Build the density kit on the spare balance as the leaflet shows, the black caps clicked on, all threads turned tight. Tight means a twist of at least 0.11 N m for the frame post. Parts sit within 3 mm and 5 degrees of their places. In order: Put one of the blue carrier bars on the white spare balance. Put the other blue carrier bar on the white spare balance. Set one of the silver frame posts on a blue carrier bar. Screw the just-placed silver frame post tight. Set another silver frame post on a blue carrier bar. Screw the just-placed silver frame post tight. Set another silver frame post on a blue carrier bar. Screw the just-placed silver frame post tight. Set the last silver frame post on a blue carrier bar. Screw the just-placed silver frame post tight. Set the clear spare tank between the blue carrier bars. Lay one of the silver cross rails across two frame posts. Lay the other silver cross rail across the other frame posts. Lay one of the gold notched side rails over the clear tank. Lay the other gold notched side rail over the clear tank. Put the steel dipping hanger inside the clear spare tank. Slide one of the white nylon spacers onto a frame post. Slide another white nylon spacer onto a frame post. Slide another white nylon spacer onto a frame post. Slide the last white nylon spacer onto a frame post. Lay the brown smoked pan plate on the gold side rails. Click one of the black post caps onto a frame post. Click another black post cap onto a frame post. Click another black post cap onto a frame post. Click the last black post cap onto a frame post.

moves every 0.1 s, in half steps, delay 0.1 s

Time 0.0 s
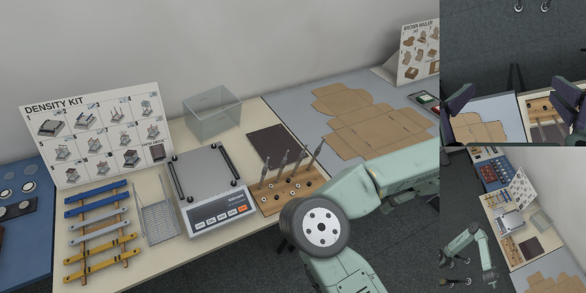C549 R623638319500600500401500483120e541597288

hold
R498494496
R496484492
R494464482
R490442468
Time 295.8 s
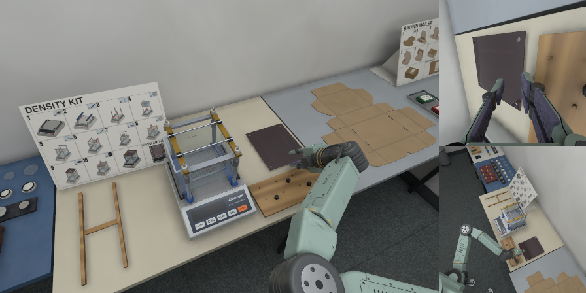C549 R571665377474576559531565430030e536611266

R501528498507502504500
R501530498507502504500
R499526502506502502500
R498516506
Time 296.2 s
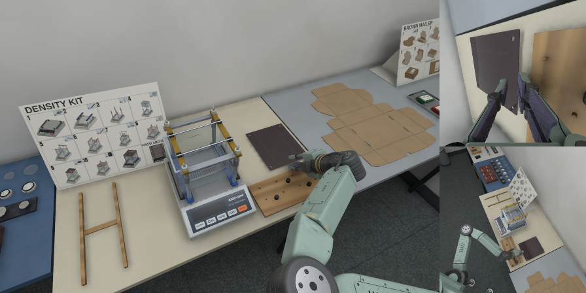C549 R572671377473573563528569433018e536616265

R495514509
R495512512502500501500
R498508509503500503500
R498506506507500504500
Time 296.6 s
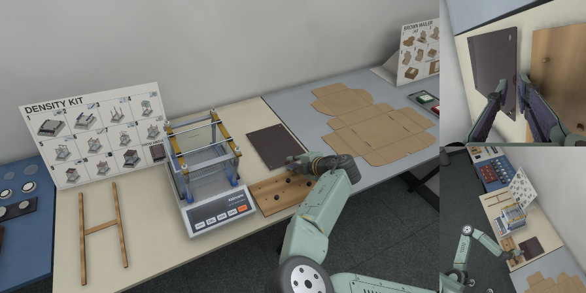C549 R571674379473571564527570434018e535618266

R498502506512500505500
R496502505516498506500
R499502504513500506500
R499502502509500505500
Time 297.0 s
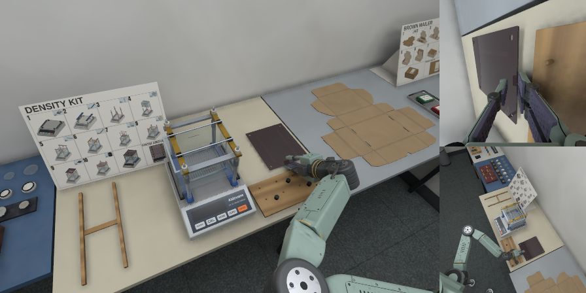C549 R570674380470564571525577441018e535622265

R497502503
hold
hold
R499502502500500500482
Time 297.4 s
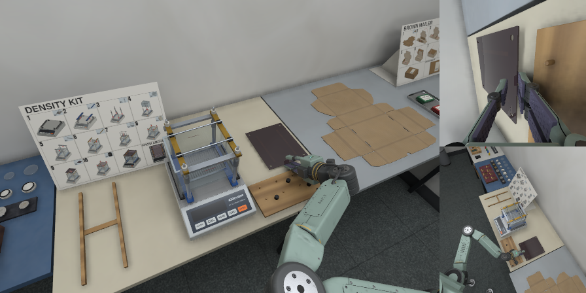C549 R570674380469562572524579443018e535623264

hold
hold
hold
hold
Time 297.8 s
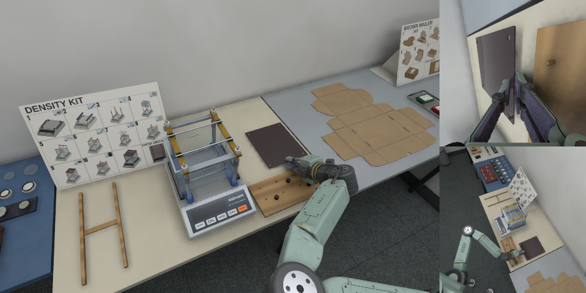C549 R570674380469562573524579443007e535623265

hold
hold
hold
R501500498
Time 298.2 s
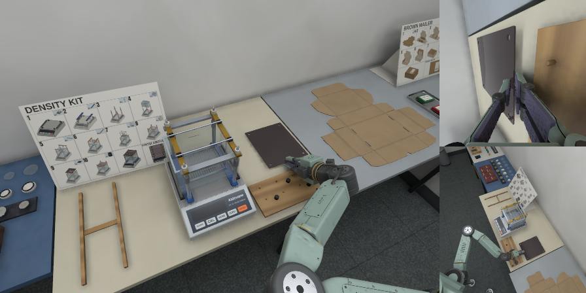C549 R570674380469561573524579444006e535624264

R500488500
R499472502
R498450506
R497434510
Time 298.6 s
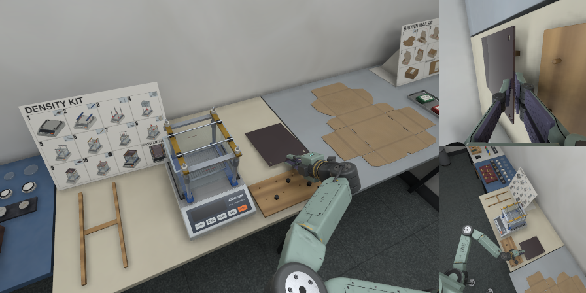C549 R570668381469561573524579444005e535620264

R492426519
R487426528
R485430534497500500500
R483432540491500498500
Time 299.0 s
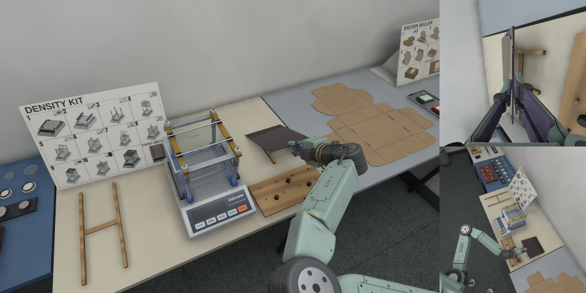C549 R567652386470562572524578443003e537610266

R480440543482498493500
R480442546473498488500
R482450547469500487500
R479454550467500486500
